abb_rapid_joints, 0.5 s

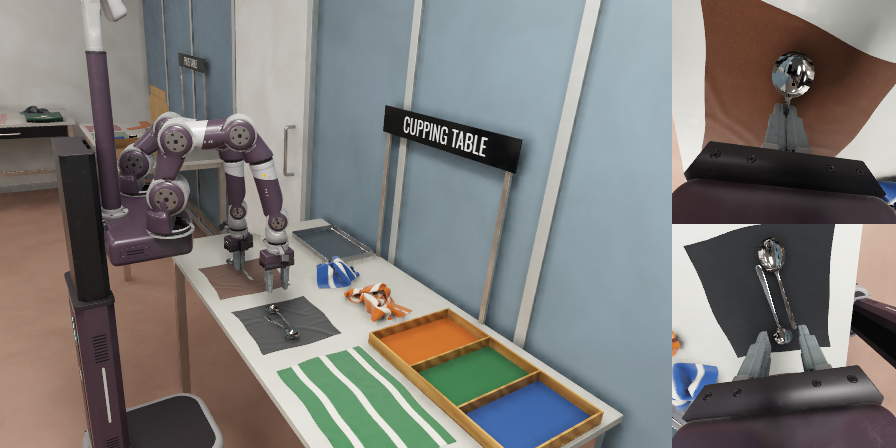R joints 22 12 60 93 1 15 -112, 342 -301 129, 1 0 -100, -100 1 -1, 40. L joints -24 45 39 92 -1 4 -59, 364 56 38, 0 0 -100, 99 12 0, 5. Torso joints 809. Base. Camera -288 -1559 885, 52 78 -36, 84 -53 6
T_ROB_R: MoveAbsJ [21.9,11.8,59.6,93.0,0.8,15.1,-112.0], vmax, fine, tool0;
T_ROB_R: g_MoveTo 40.5;
T_ROB_L: MoveAbsJ [-23.6,44.6,38.9,91.9,-0.5,4.5,-59.2], vmax, fine, tool0;
T_ROB_L: g_MoveTo 5.3;
Set_torso [808.7];
Set_base [0.0,0.0,0.0];

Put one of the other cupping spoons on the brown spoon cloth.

T_ROB_L: MoveAbsJ [-23.6,48.1,39.1,89.1,-0.9,3.6,-58.7], vmax, fine, tool0;
T_ROB_L: g_MoveTo 0.1;
